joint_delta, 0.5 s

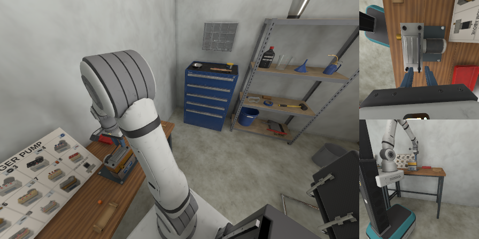R joints 4 13 118 -1 49 -118, 492 -31 972, 1 -1 -100, 91 42 0, 29. Torso joints 455. Base. Head -51 40. Camera -23 84 1496, 48 -59 -64, -77 -63 0

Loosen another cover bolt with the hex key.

R500501500500500500551 B500500500
